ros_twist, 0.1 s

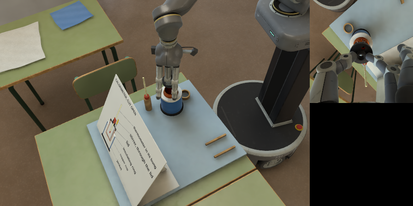R 610 140 990, 0 -1 -100, 40 91 -1, 21, tips 0 -24 176, 30 97 175, 0 21 178, -30 103 173. Base. Camera 773 868 1827, -7 -59 -80, -97 23 -8

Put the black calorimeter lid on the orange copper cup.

twist: {linear: {x: -0.006, y: -0.004, z: -0.115}, angular: {x: 0.00, y: 0.00, z: 0.00}}
gripper: {position: 0.006}
thumb: {thumb_x: 0.000, thumb_y: 0.000, thumb_z: 0.000}
index: {index_x: 0.000, index_y: 0.000, index_z: 0.000}
middle: {middle_x: 0.000, middle_y: 0.000, middle_z: 0.000}
ring: {ring_x: 0.000, ring_y: 0.000, ring_z: 0.000}
cmd_vel: {linear: {x: 0.000, y: 0.000}, angular: {z: 0.00}}
